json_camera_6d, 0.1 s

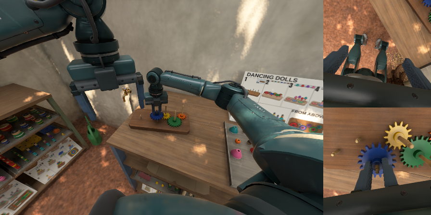R -27 28 594, 0 79 62, 99 -8 10, 21. L -112 3 279, 0 78 62, 92 -24 30, 110. Base. Camera 487, 0 -78 -62
{"right": {"position": [-0.027, 0.028, 0.594], "rotation": [-0.132, -0.613, 0.779, 0.991, -0.084, 0.102], "gripper": 0.021}, "left": {"position": [-0.112, 0.003, 0.279], "rotation": [-0.387, -0.572, 0.723, 0.922, -0.240, 0.304], "gripper": 0.110}, "base": [0.000, 0.000, 0.000]}

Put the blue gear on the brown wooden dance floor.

{"right": {"position": [-0.028, 0.042, 0.603], "rotation": [-0.133, -0.613, 0.779, 0.991, -0.083, 0.104], "gripper": 0.015}, "left": {"position": [-0.112, 0.003, 0.279], "rotation": [-0.387, -0.572, 0.723, 0.922, -0.241, 0.303], "gripper": 0.110}, "base": [0.000, 0.000, 0.000]}
